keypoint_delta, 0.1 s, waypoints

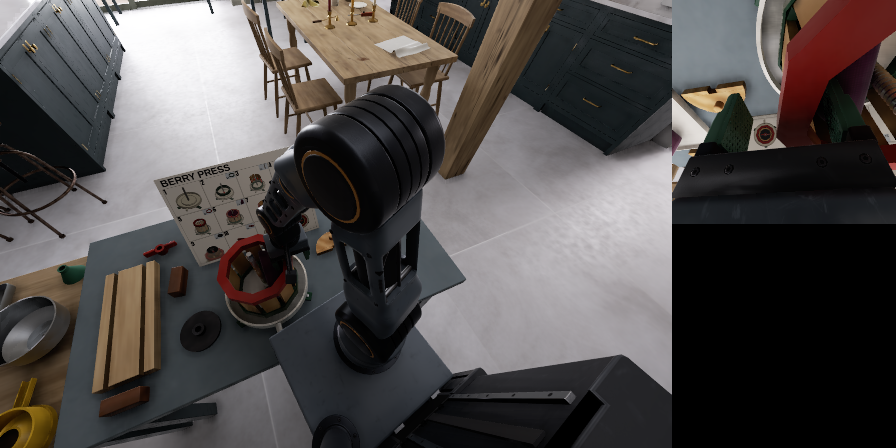R -123 602 311, -2 100 -1, -91 -2 -40, 72. Base. Camera 1522, 0 82 57, 100 0 0

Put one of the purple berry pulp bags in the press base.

R501506495509498503500502500 B500500500
